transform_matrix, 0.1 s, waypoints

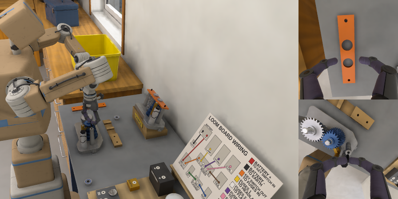R 303 -91 1016, 0 0 -100, 50 -87 0, 2, tips 0 -10 129, 0 9 130. L 364 294 896, 13 0 -99, -2 -100 0, 50, tips 0 33 131, 0 -33 132. Base. Camera 83 -1253 1865, 36 78 -51, 92 -38 7
right matrix: 0.868 0.497 -0.002 0.303 0.497 -0.868 -0.002 -0.091 -0.003 0.000 -1.000 1.016; gripper: 0.002; thumb: 0.000 -0.010 0.129; index: 0.000 0.009 0.130
left matrix: 0.992 -0.022 0.126 0.364 -0.022 -1.000 -0.002 0.294 0.126 0.000 -0.992 0.896; gripper: 0.050; thumb: 0.000 0.033 0.131; index: 0.000 -0.033 0.132
base: 0.000 0.000 0.000

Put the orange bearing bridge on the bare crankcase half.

right matrix: 0.868 0.497 -0.004 0.303 0.497 -0.868 -0.002 -0.091 -0.004 0.000 -1.000 1.015; gripper: 0.000; thumb: 0.000 0.001 0.121; index: 0.000 -0.012 0.116
left matrix: 0.991 -0.013 0.133 0.366 -0.013 -1.000 -0.002 0.296 0.133 0.000 -0.991 0.876; index: 0.000 -0.034 0.132
